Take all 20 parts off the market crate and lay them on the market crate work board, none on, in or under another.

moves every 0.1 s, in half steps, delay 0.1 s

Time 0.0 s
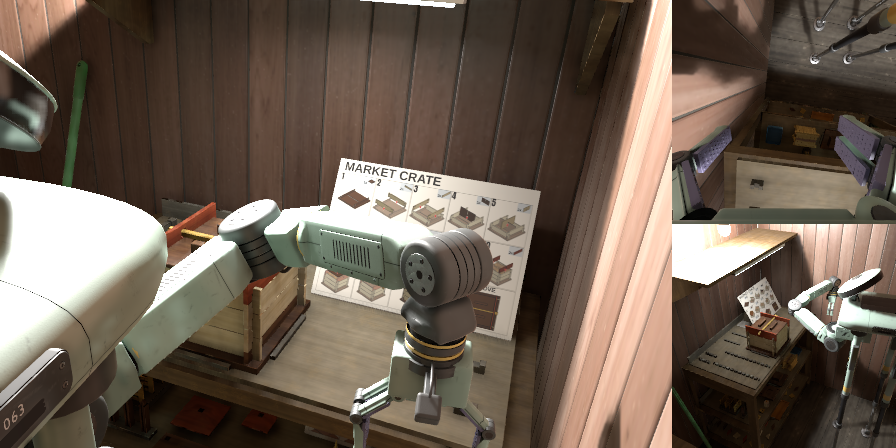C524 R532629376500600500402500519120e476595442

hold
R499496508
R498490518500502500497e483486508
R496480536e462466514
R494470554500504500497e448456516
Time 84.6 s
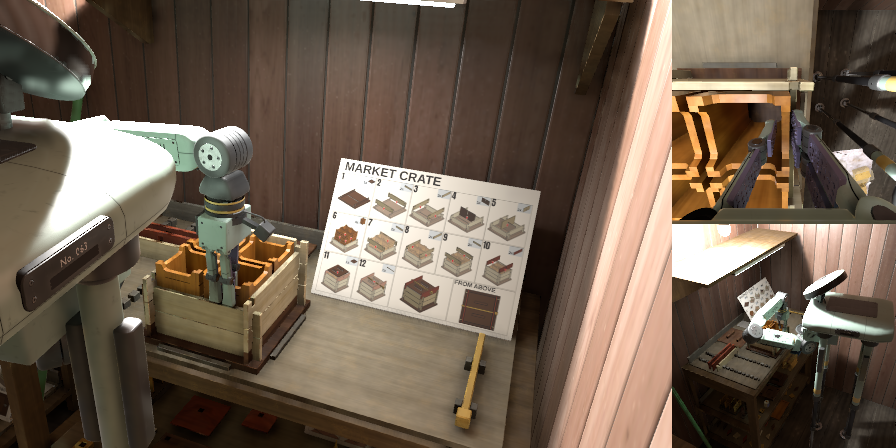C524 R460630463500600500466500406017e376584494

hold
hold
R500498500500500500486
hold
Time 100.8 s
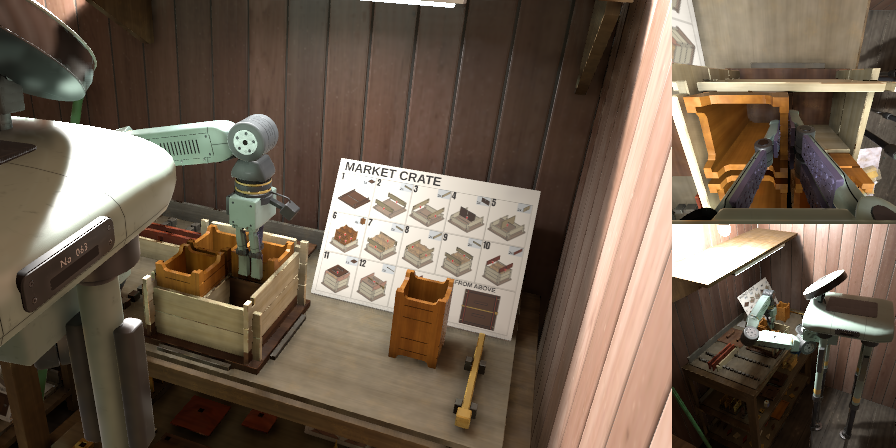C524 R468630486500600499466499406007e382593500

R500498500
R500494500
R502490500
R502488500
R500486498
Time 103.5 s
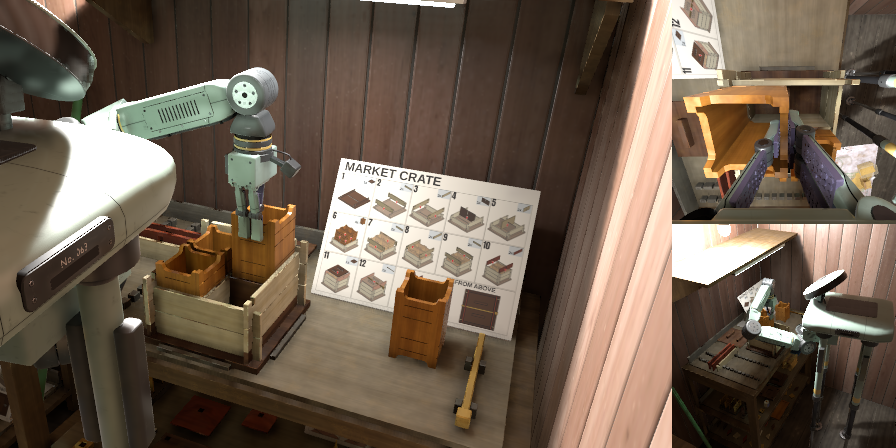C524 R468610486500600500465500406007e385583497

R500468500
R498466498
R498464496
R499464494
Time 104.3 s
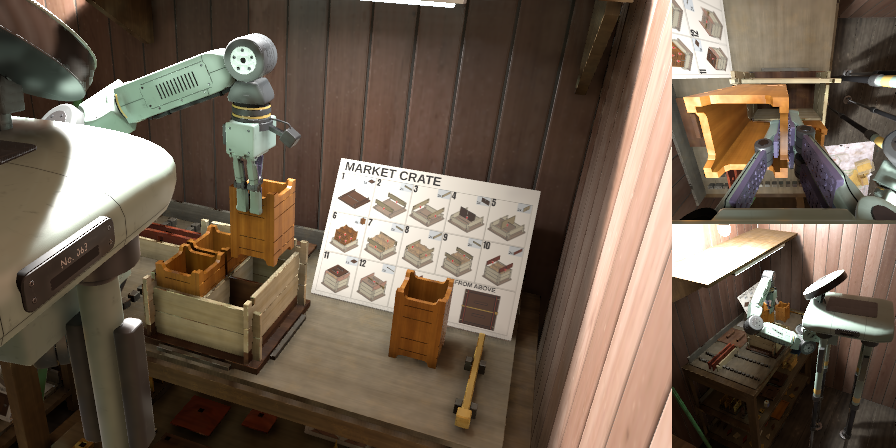C524 R468596484500600500465500406007e388576495

hold
hold
R509498495
R521498490
R538498484
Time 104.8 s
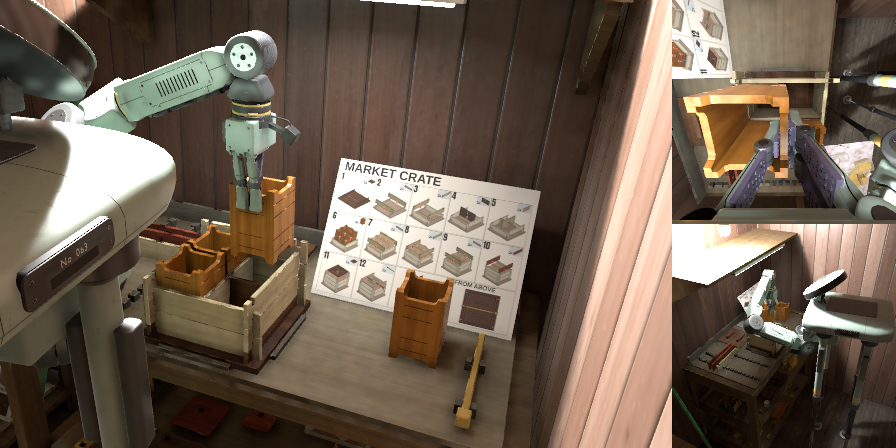C524 R468596484500600500465500406007e389576494

R553500478
R572498470
R584498468
R591500466e592490505
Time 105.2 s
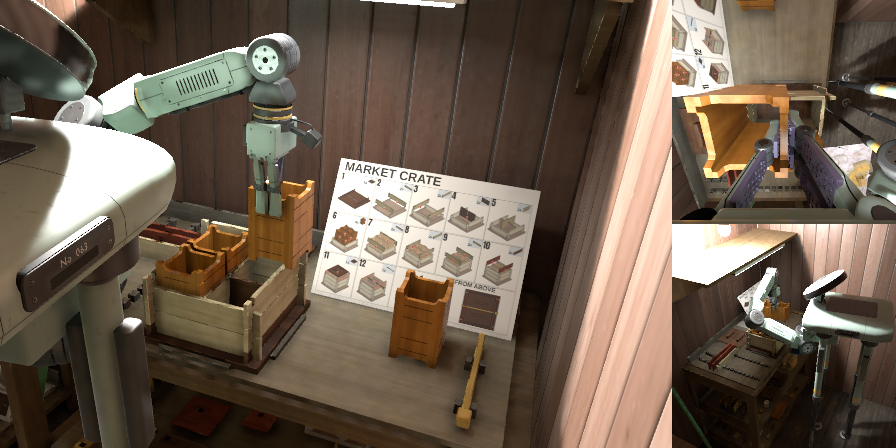C524 R479596480500600500465500406007e398572494

R588504470e595508511
R583510480e586508506
R578516489
R568524500
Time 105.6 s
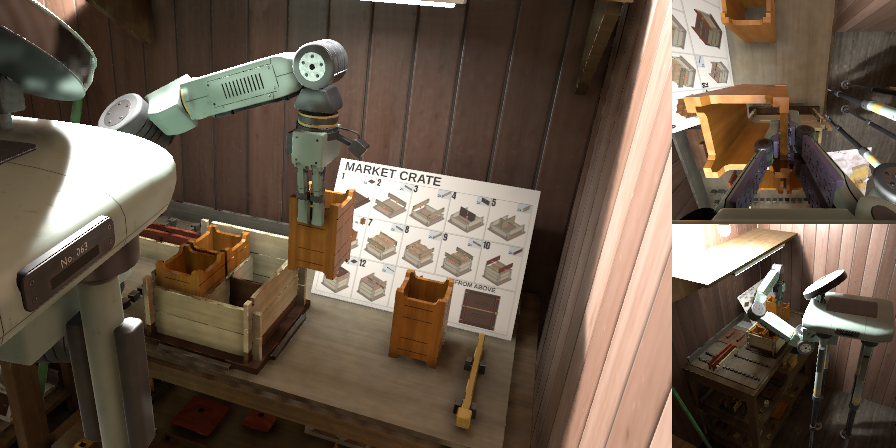C524 R497597474499600500465500406007e417571495

R557534509
R541544511
R531552510
R517558508
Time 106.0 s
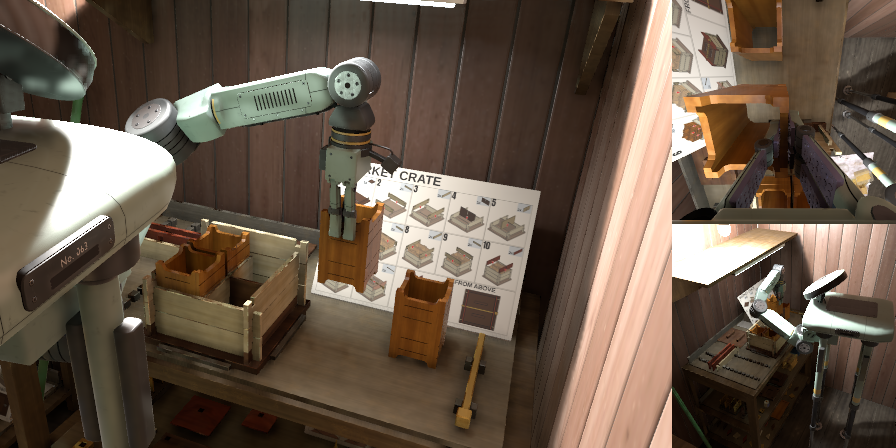C524 R509604475500600500465500406007e427573496

R507560505
R500556502
R500546502
R500530502
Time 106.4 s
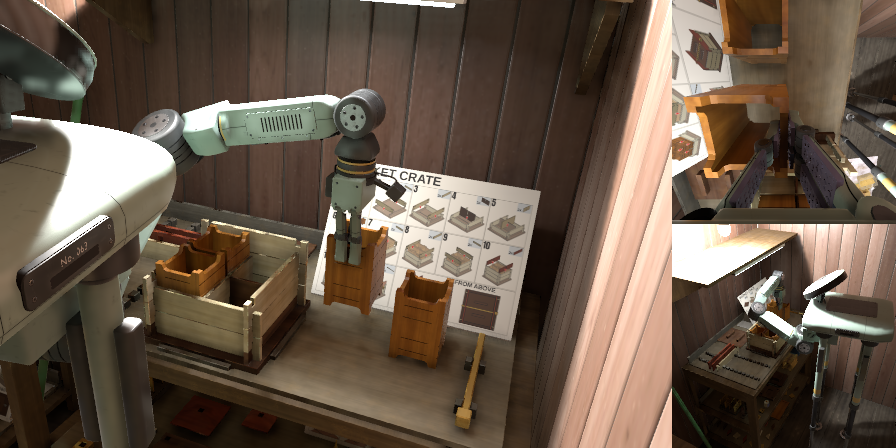C524 R512616476500600500465500406007e428578499

R502518502
R500508502
hold
hold
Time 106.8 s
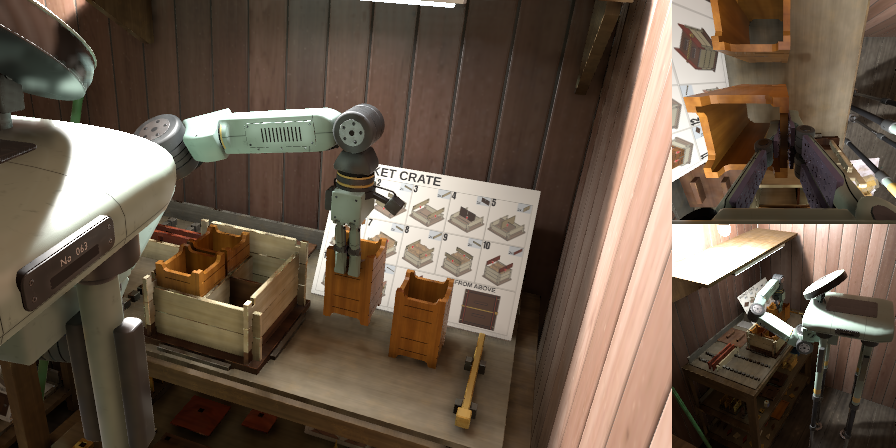C524 R512621476500600500465500406007e427580500

hold
R500506500
R500516500
R498528498
R498536498
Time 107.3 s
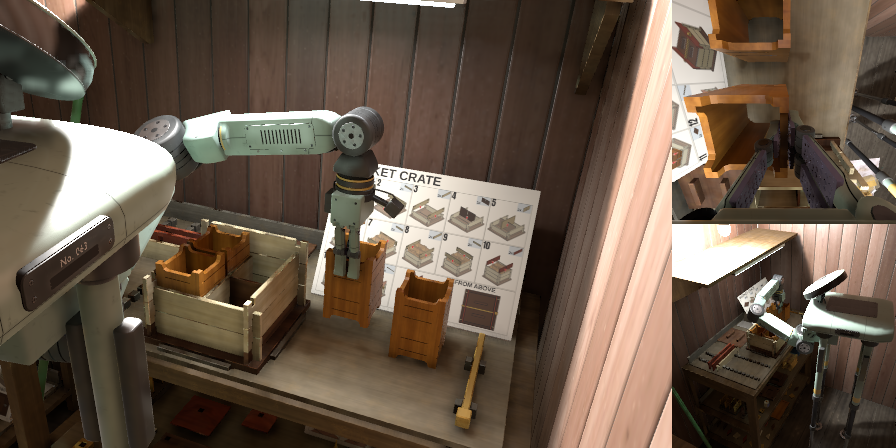C524 R512623476500600500465500406007e427581500

R500534498
R500530500
R502524500
R500518500
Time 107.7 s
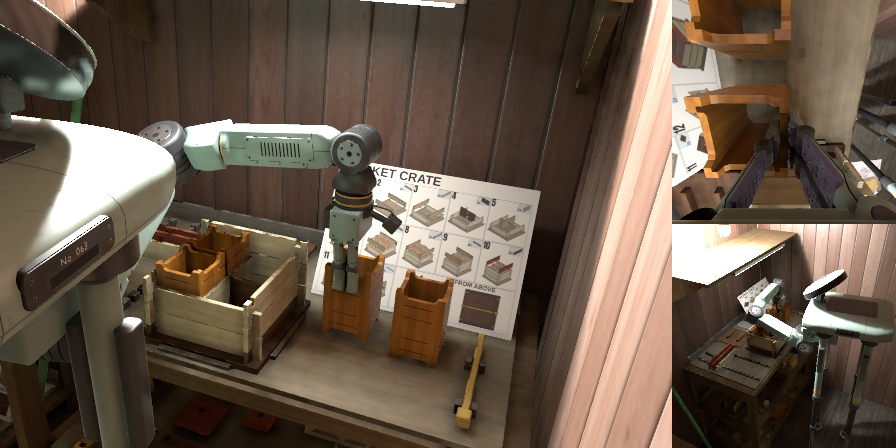C524 R512630476500600500465500406007e427584502

R500510500
R500506500
R500502500
hold
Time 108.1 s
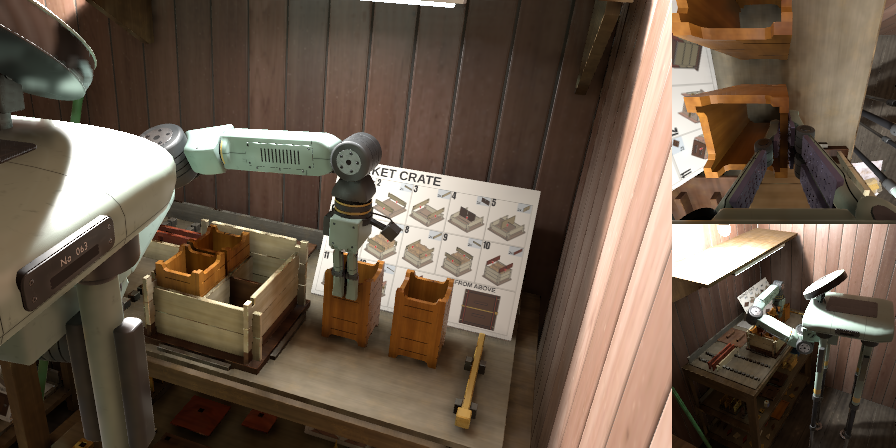C524 R512633476500600500465500406007e426585502

hold
R500500500500500500516
hold
hold
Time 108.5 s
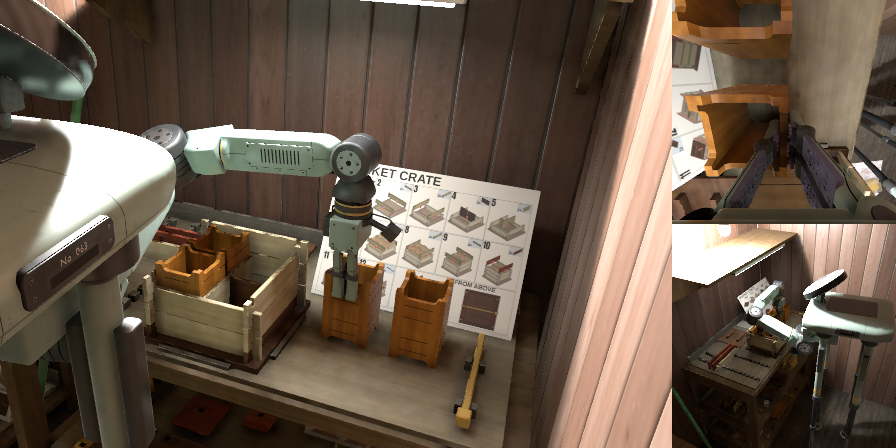C524 R512633476500600500465500406014e426585502

hold
hold
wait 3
R500492500
R500484500
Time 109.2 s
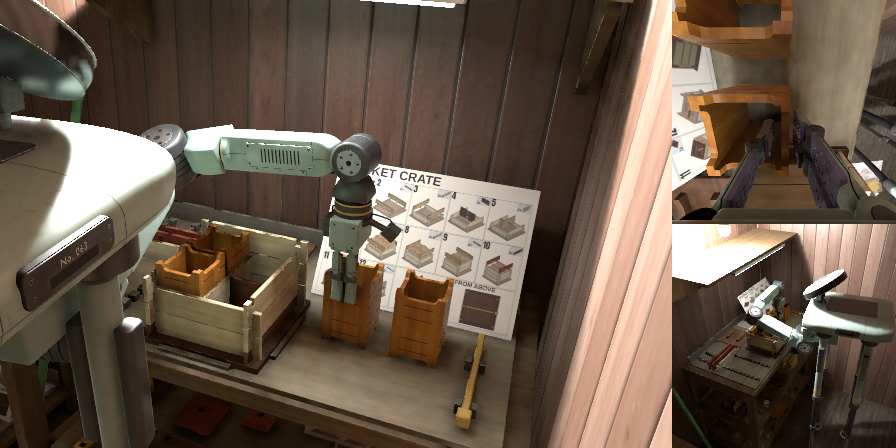C524 R512633476500600500465500406023e426585502

R500472500
R498462500
R492452499
R482450498
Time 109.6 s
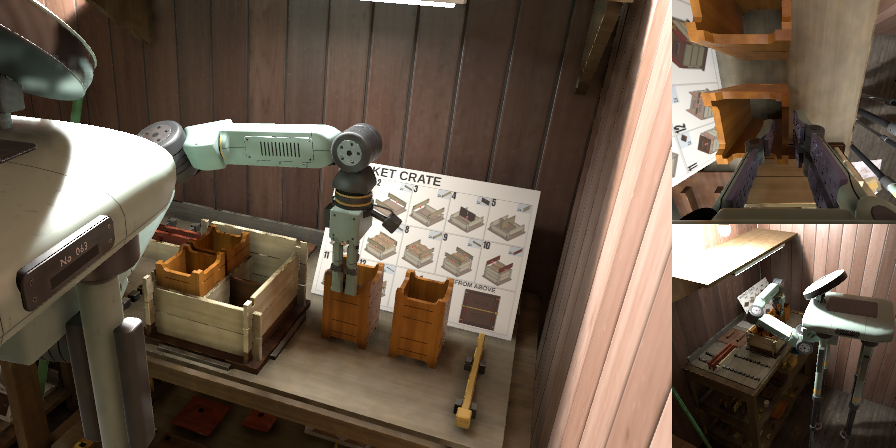C524 R512628476500600500465500406023e426583501

R464456498
R444464495
R424474493
R412480492
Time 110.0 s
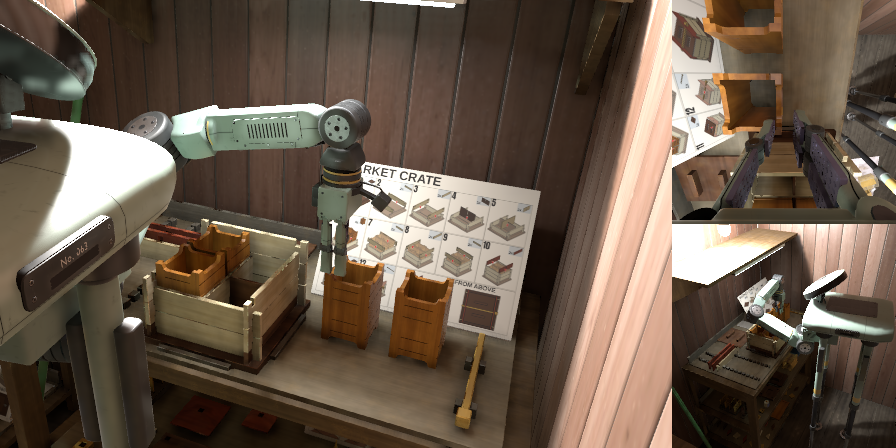C524 R505618475501600500465500406023e420579500

R404484493
R400486492
R398488492
R400492492
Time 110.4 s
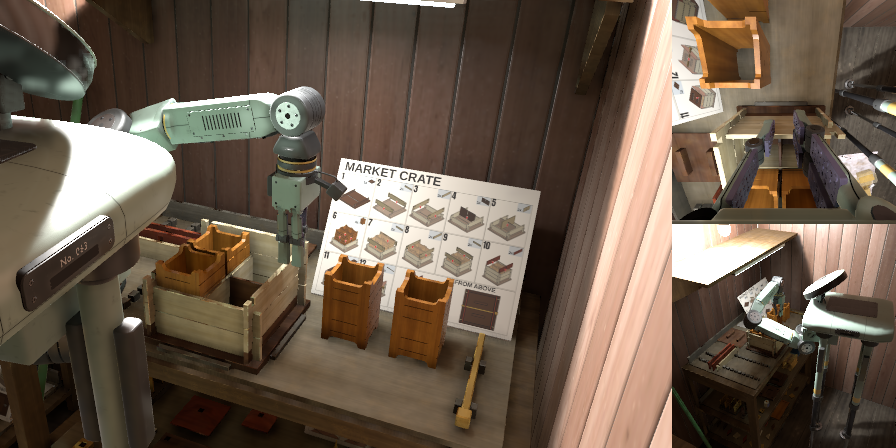C524 R485615473501600501465501406023e403579500

R400496494e418528492
R400498496
R400500498e405520471
R397502500e391508451
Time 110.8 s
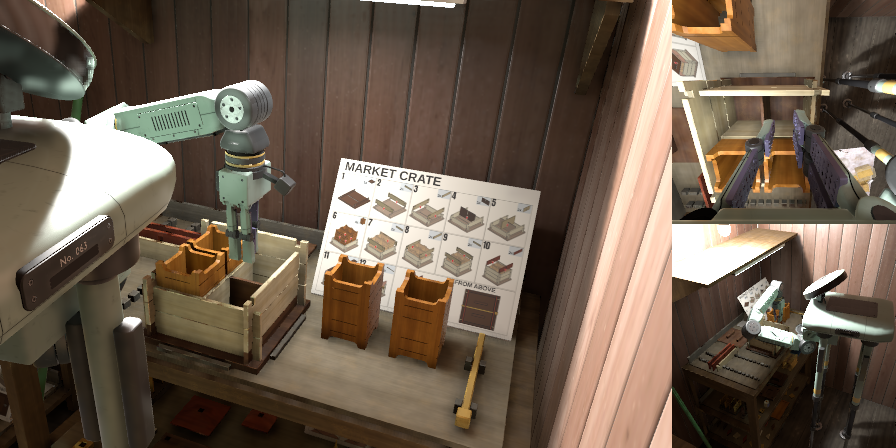C524 R465613472501600501465501406023e384585498

R403504499e391500437
R411506500e396496427
R428512499e415496432
R448516498e443508455
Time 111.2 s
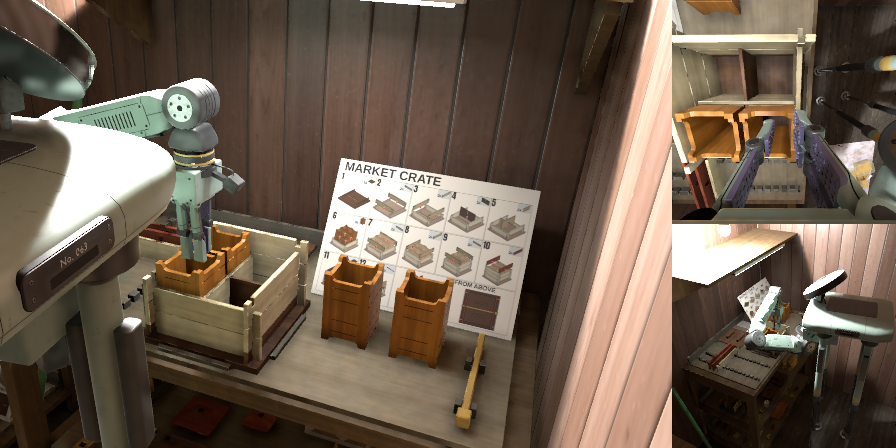C524 R443614472501600501465501406023e357586482

R472520499
R486522500
R496518500500500502500
R498512500
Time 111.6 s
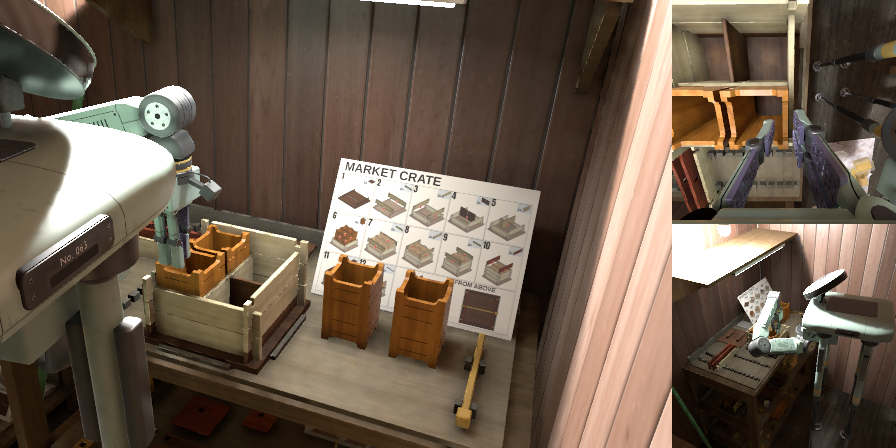C524 R437618471501600500465500406023e353589480

R500506500
R500502500
hold
hold
R500504500e497494492
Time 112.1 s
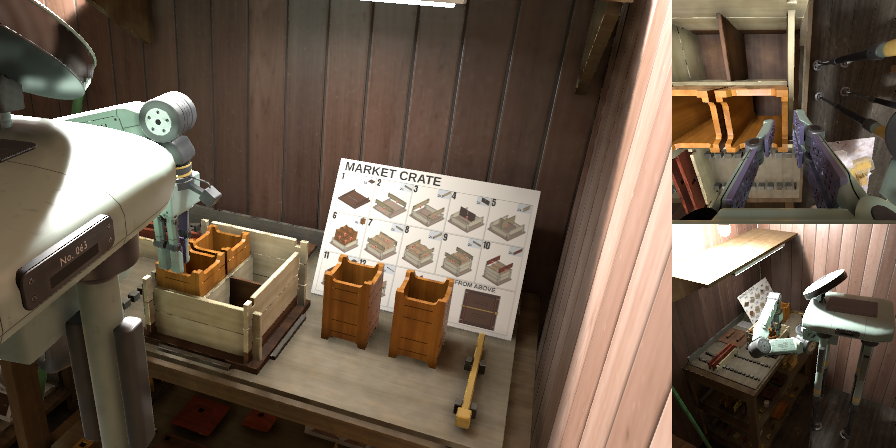C524 R437619471500600500465500406023e353589480

R500510500e492492485
R500518498e491498489
R500522498500500500503
R500524500500500500503
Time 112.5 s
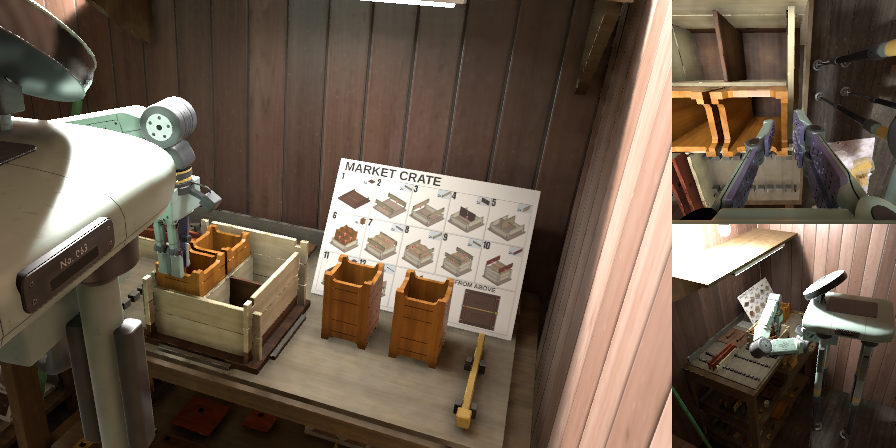C524 R437622471500600500465500406023e352588478

R500526500500500500503
R500524500500500500495
R500524498
R498520500
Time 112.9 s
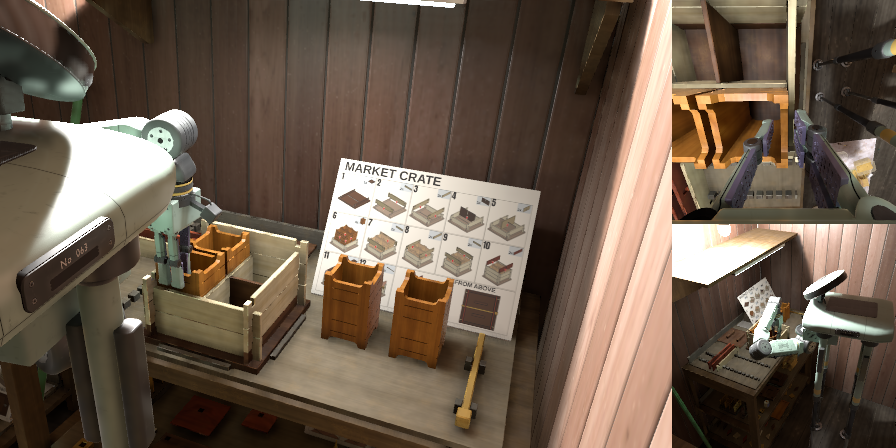C524 R437627471500600500465500406025e351591478

R498514500
hold
hold
hold
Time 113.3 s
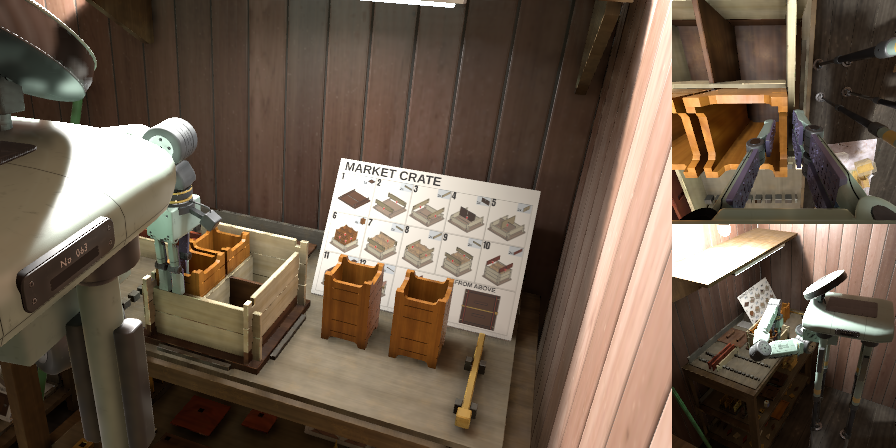C524 R437630471500600500465500406022e350592478

R500500500500500500478
hold
hold
hold
hold
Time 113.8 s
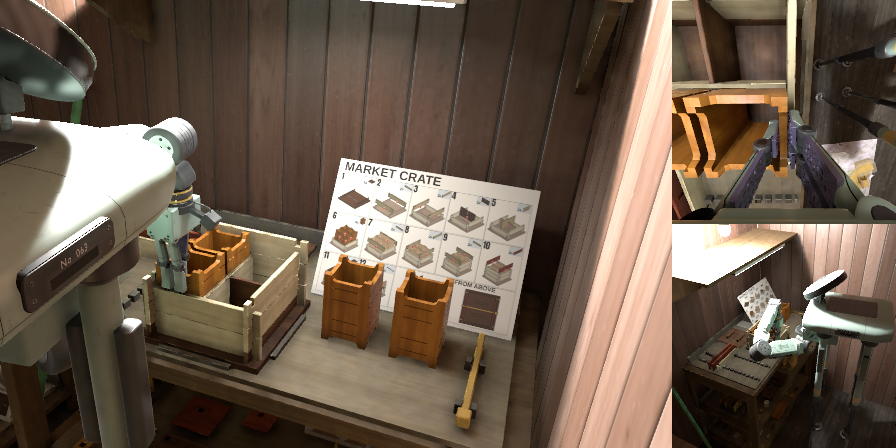C524 R437630471500600500465500406008e350592478

hold
hold
hold
hold
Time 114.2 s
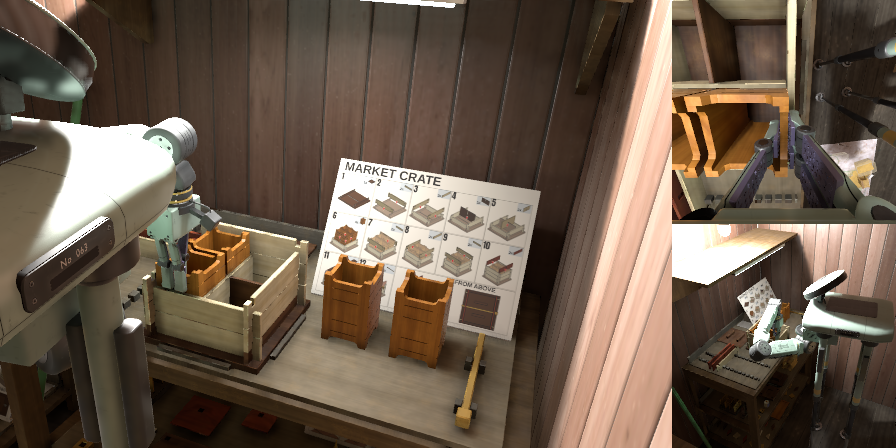C524 R437630471500600500465500406007e350592478

hold
R500498500
R500494500
R500490500
R500488500
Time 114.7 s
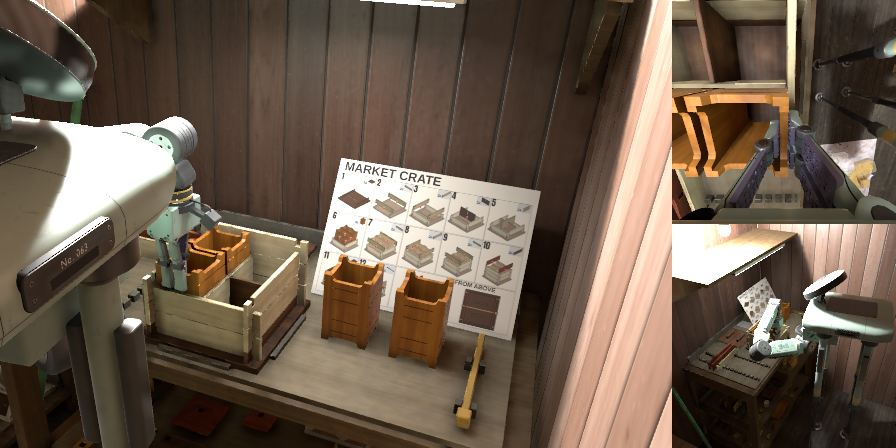C524 R437629471500600500465500406007e351592478

R500488500
R500484500
R500480500
R500480500
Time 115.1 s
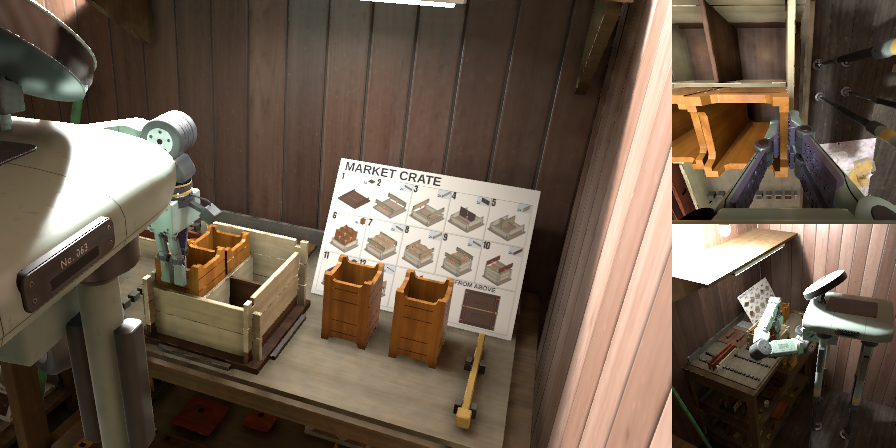C524 R437626471499600500465500406007e351591478

R500480500
R500478500
R502482500
R502486500
